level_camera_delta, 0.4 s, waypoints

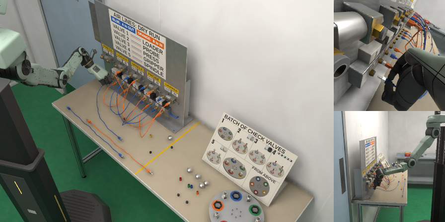R -398 1402 1702, 19 97 15, 76 -5 -65, 0, tips 23 42 129, 25 67 131, 8 55 76, -14 52 67. Base. Camera 1464, 0 70 71, 100 0 0

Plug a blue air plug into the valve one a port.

R505499500498507501500t503510495i502490494m500500499r500500500 B500500500
